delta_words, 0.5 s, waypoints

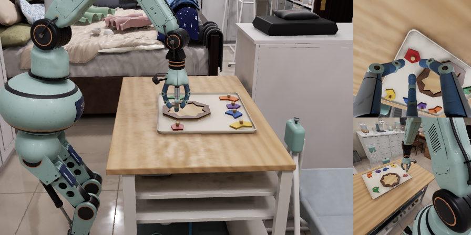R 3 562 1460, 0 100 0, -5 0 100, 36, tips 0 -26 146, 22 13 147, -22 13 147. Base. Camera 661, 0 39 92, 100 -1 0

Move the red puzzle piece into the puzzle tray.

R right 9 down 13 away 6 tipaway 0 open 1t500500500i500500500m500500500 B500500500
